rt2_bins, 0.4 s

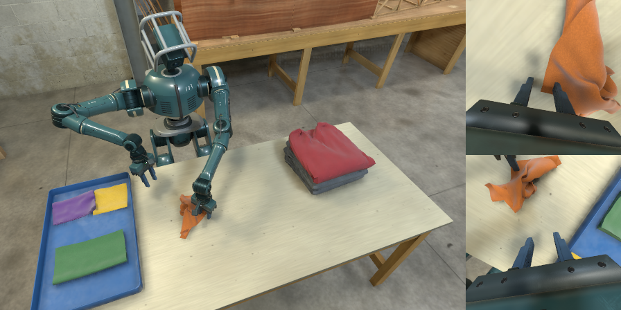R 423 -213 963, 23 13 -97, 69 -72 7, 40. L 576 -12 814, -3 -2 -100, -79 -61 3, 40. Base. Camera 1325 -137 1938, -67 24 -70, 33 94 0

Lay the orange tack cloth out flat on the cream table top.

0 128 128 128 128 128 128 163 128 128 125 128 128 128 162 128 128 128
